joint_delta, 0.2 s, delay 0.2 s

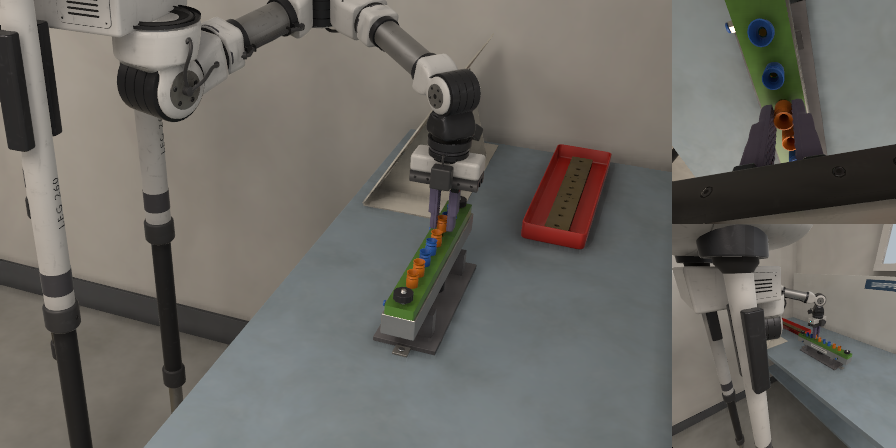R joints -72 103 98 114 82 78 51, 678 124 128, 1 1 -100, 100 -2 1, 17. Torso joints 685. Base. Camera 921 -1127 797, -29 83 -47, 94 34 3

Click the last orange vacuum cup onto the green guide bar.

R505487520497519487497483 B500500500
